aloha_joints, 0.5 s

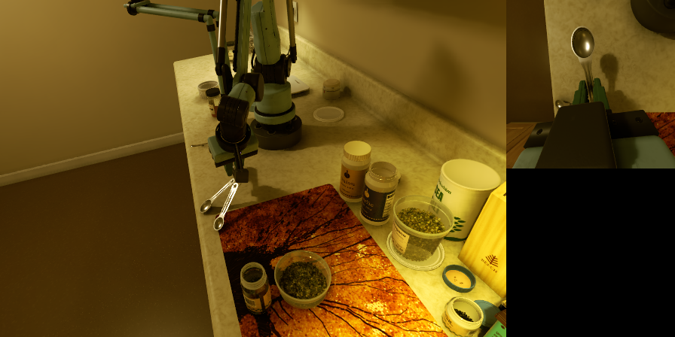R joints -16 15 141 -17 111 141, 254 14 66, -27 -36 -89, -79 62 0, 14. Camera 681 374 486, -64 -46 -61, -50 86 -12
[-0.280, 0.270, 2.456, -0.291, 1.942, 2.459, 0.15]

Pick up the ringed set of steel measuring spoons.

[-0.490, 0.026, 2.047, -0.409, 1.830, 1.927, 0.00]
